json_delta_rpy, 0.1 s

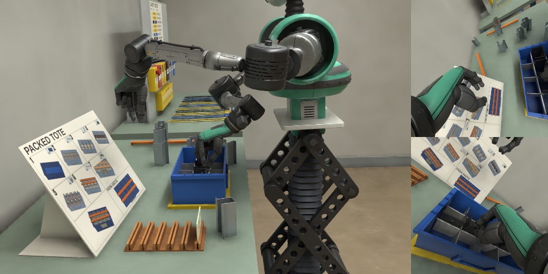R 302 192 95, 20 0 -98, 98 -7 20, 0, tips 15 40 124, 25 50 126, 6 52 125, -10 43 56, -22 42 51. L 484 265 264, 1 0 -100, -51 86 -1, 24, tips 15 -27 124, 24 -67 125, 6 -66 125, -10 -40 66, -22 -39 59. Base. Camera 215 1448 507, 7 -97 -25, -100 -6 -4

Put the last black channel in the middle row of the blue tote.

{"right": {"position": {"x": 0.3, "y": 0.3, "z": -0.7}}}
